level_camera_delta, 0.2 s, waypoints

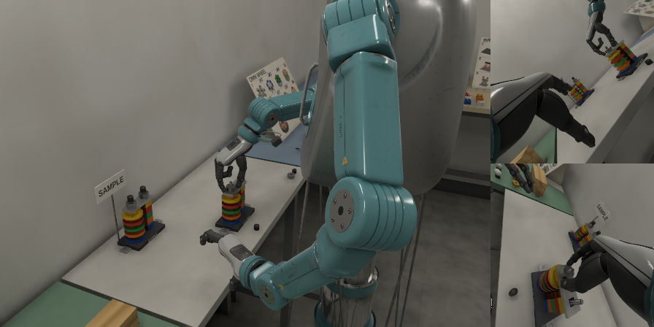R -42 583 1062, 0 100 0, -94 0 -35, 18, tips 12 23 125, 20 68 126, 7 44 70. L -57 628 782, -41 77 49, 49 64 -59, 96, tips 15 12 123, 21 -106 124, 4 -106 125. Base. Camera 710, 0 44 90, 100 0 0

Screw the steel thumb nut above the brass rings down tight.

R500500500500500500489t485508499i513492499m500500499 B500500500
